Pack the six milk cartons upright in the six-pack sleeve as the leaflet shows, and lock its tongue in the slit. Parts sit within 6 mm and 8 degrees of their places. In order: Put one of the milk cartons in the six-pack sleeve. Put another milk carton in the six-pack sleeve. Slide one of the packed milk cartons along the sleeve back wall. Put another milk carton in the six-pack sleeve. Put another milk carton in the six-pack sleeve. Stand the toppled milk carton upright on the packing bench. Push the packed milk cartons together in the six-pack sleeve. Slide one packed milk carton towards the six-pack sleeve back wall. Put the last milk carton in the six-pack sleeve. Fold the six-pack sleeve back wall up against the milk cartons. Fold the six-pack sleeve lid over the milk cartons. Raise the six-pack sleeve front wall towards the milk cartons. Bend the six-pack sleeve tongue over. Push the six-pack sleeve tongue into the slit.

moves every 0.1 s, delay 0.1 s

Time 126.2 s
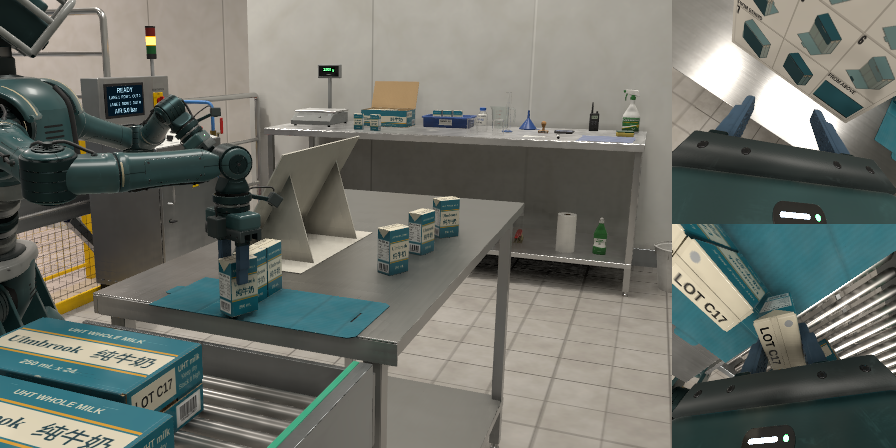C514 R455602565499600499571500429040e388548530 L433578706563578500501500400078e359563764

R498498500500490500500
R498498500500490500500
R498499500500491500500
R497499502500491500500
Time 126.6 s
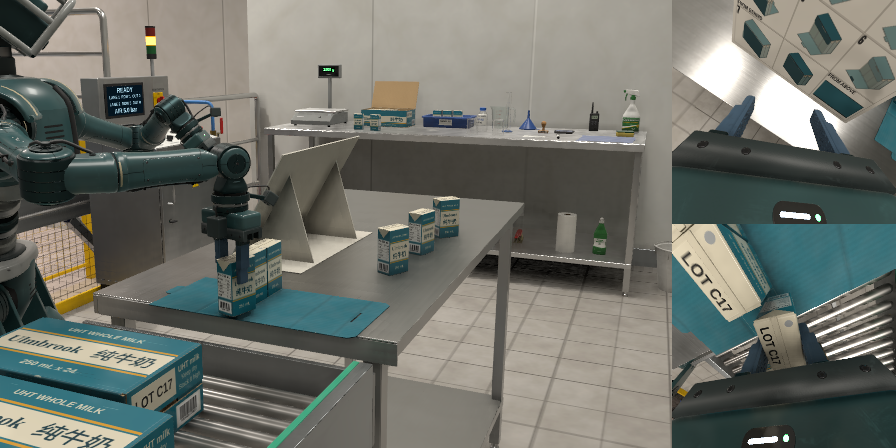C514 R455602565499600498580500440040e388548530 L433578706563578500501500400078e359563764

R496500503500491500500
R497500503500491500500
R497499503500492500500
R498499503501493500500
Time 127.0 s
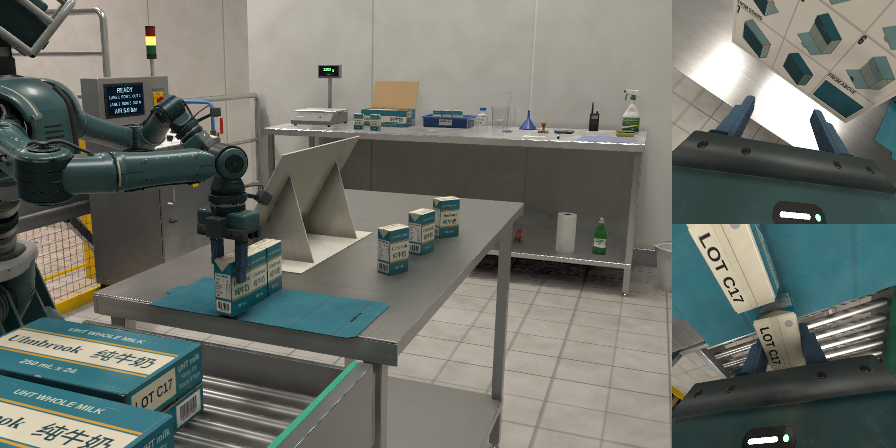C514 R453602566499600498587500451040e387548529 L433578706563578500501500400078e359563764

R498499502501494500500
R498499501500495500500
R499499501
R499499501500499500500
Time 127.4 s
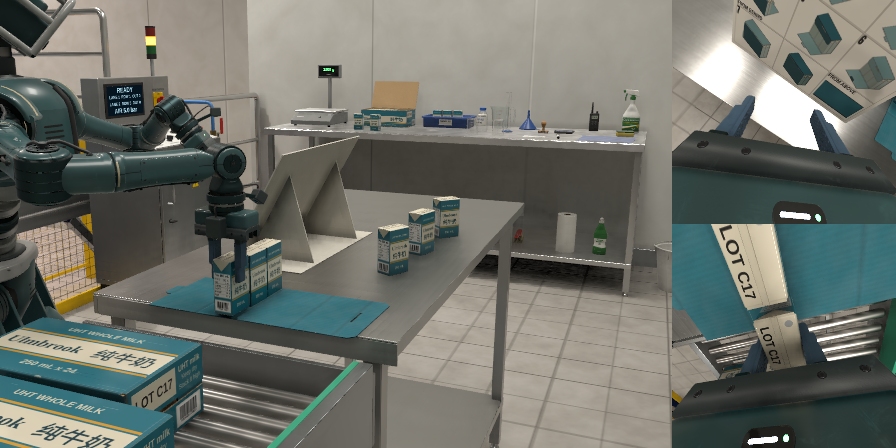C514 R452602567499600498591500458040e387548529 L433578706563578500501500400078e359563764

hold
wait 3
R500500501
R500500502500499500500
R500501503
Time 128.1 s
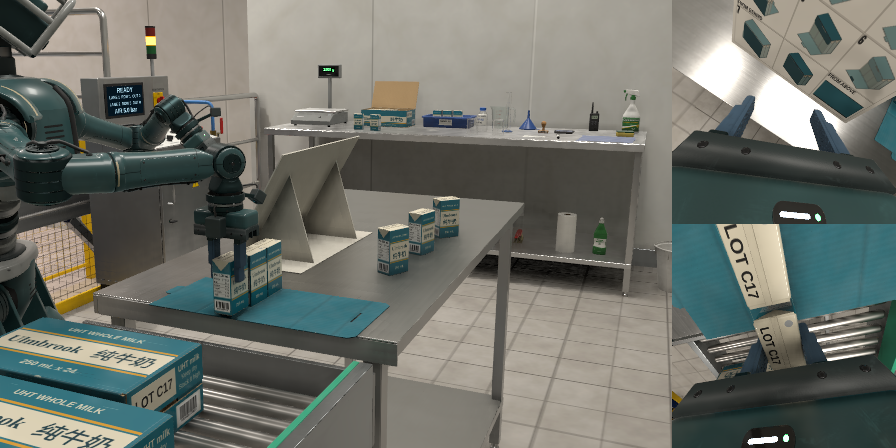C514 R452602568499600498591500459040e387548529 L433578706563578500501500400078e359563764

R500501503
R501501503
R501501502
R500502501
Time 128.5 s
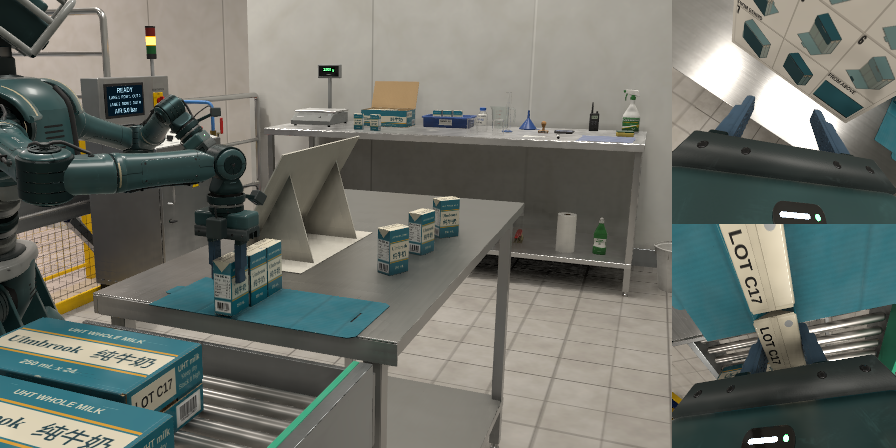C514 R452603569499600498591500459040e388548530 L433578706563578500501500400078e359563764

R500502501
R500502501
R500503500
R500499500
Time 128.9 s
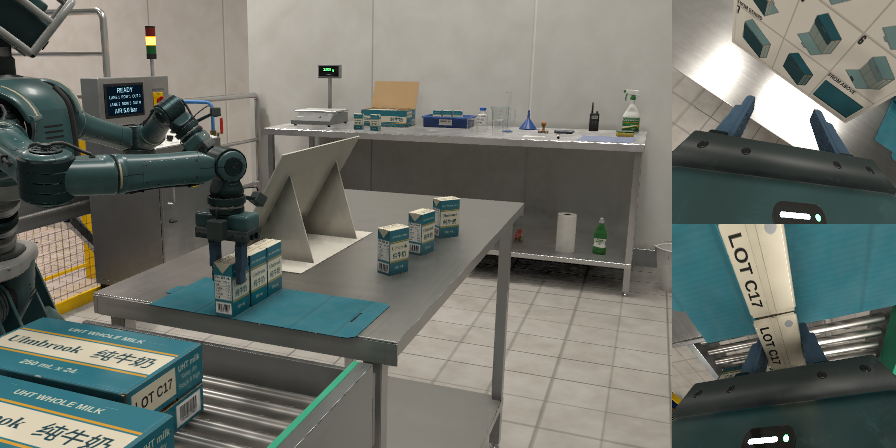C514 R452604569499600498591500459040e388549530 L432578706563578500501500400078e359563764

hold
hold
hold
hold
hold
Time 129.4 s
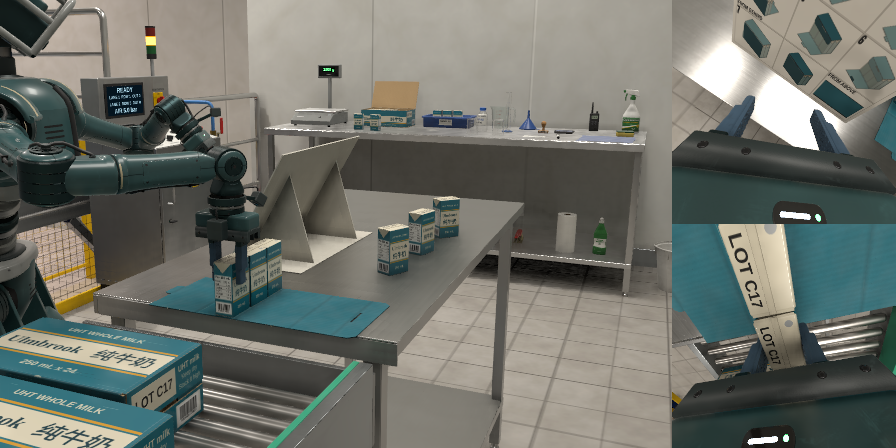C514 R452604569499600498591500459040e388549530 L432578706563578500501500400078e359563764

R500500500500500500514
hold
hold
hold
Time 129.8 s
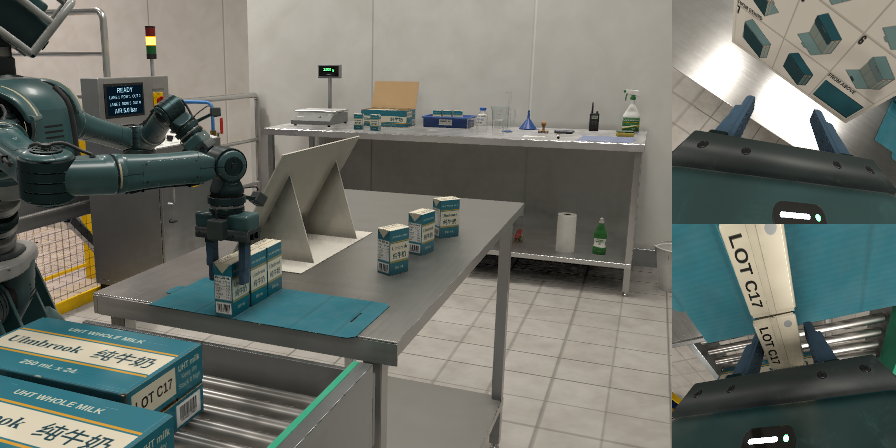C514 R452604569499600498591500459054e388549530 L432578706563578500501500400078e359563764

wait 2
R500499500 L500499500
R500494500e500494500 L500494500e500494500
R500486500e500486500 L500486500e500486500
R500479500e500480500 L500479500e500479500
R500476500e500478500 L500476500e501477500
